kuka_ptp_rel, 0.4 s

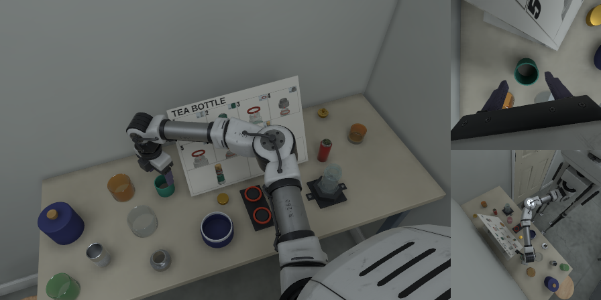R joints 22 97 -102 77 -81 80 -67, 828 157 90, 0 0 -100, -87 -50 0, 76. Torso joints 653. Base. Camera 199 126 951, 59 -18 -79, -36 -93 -6

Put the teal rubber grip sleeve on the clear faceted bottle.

PTP_REL {A1 0.09, A2 -0.81, A3 -0.65, A4 0.21, A5 -0.62, A6 -0.97, A7 0.66}
